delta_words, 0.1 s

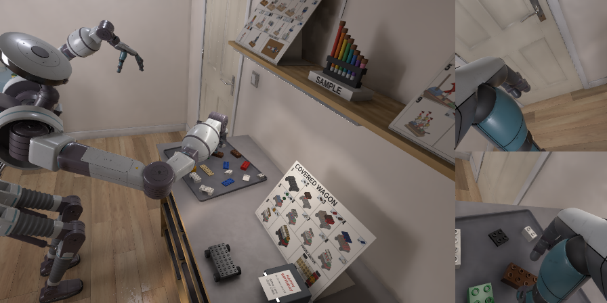R 40 807 1315, 0 100 0, 36 0 93, 29, tips 21 23 153, 22 92 155, 8 54 93. L -548 537 1705, 0 100 0, -78 0 -62, 119, tips 21 14 152, 30 -130 154, 6 -130 154. Camera 866, 6 53 84, 99 -11 0

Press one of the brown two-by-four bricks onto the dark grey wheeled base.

R left 1 down 16 tipaway 0 close 1t500501500i500499500m500500500 L right 0
